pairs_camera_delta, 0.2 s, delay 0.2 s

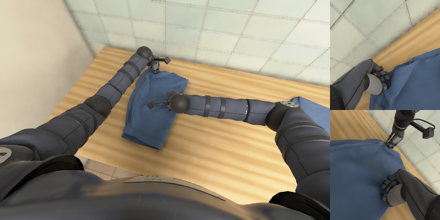R 26 -16 697, 0 49 87, -10 -87 49, 9, tips 15 35 123, 21 58 125, 4 60 125, -13 55 121, -28 57 110. L -55 -233 817, 0 50 87, -22 85 -49, 4, tips 15 -37 124, 21 -56 126, 4 -56 125, -12 -57 121, -28 -59 110. Base. Head 9 60. Camera 1414, 0 -50 -87

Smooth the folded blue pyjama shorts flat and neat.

R: position x=+0 y=+2 z=+3 rotation rx=-0.3 ry=+0.0 rz=+0.0 grip=+3 thumb thumb_x=+0 thumb_y=-2 thumb_z=+1 index index_x=+0 index_y=+2 index_z=+1 middle middle_x=+0 middle_y=+0 middle_z=+0 ring ring_x=+0 ring_y=+0 ring_z=+0 little little_x=+0 little_y=+0 little_z=+0 | L: position x=-10 y=-7 z=+7 rotation rx=+0.0 ry=-1.8 rz=-3.4 grip=+1 thumb thumb_x=+0 thumb_y=+0 thumb_z=+1 index index_x=-1 index_y=-1 index_z=+0 middle middle_x=+0 middle_y=-1 middle_z=+0 ring ring_x=+0 ring_y=+0 ring_z=+0 little little_x=+0 little_y=+0 little_z=+0 | base forward=+0 left=+0 turn_left=+0.0
